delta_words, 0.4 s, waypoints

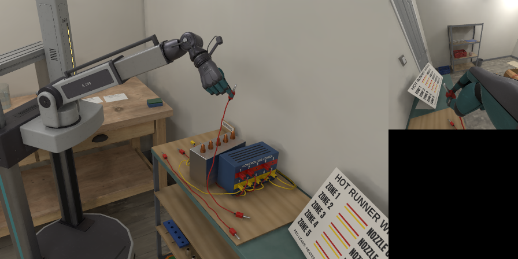R 133 535 1238, 65 76 -3, -4 0 -100, 0, tips 15 39 121, 16 63 122, 7 33 70, -8 29 64, -17 31 57. Base. Camera 1884, 1 48 88, 100 -1 0

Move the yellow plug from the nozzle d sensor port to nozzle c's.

R left 68 down 109 away 82 tipaway 1 cw 7 tipleft 10t506535479i509458477m500500500r500500499l501500501 B500500500
